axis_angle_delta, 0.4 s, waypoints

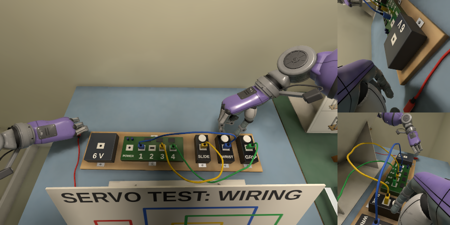R 323 -182 924, -41 4 -91, 3 100 3, 14, tips 16 27 124, 15 68 125, 6 44 74, -10 40 66. L 362 324 855, 54 11 -83, -21 98 -1, 9, tips 17 -30 106, 18 -64 107, 6 -43 74, -10 -40 66. Base. Head 0 59. Camera 137 0 1339, 52 0 -86, 0 -100 0

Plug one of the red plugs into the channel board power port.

right gripper: 1.4; thumb: 0.1 0.0 0.0; index: 0.0 0.0 0.0; middle: 0.0 0.0 0.0; ring: 0.0 0.0 0.0
left position: -0.1 0.2 -3.9; rotation: 0.10 0.79 0.61 1.8; thumb: 0.0 0.1 0.0; index: 0.0 -0.1 0.1; middle: 0.0 0.0 -0.1; ring: 0.0 0.0 0.0
base: 0.0 0.0 0.0
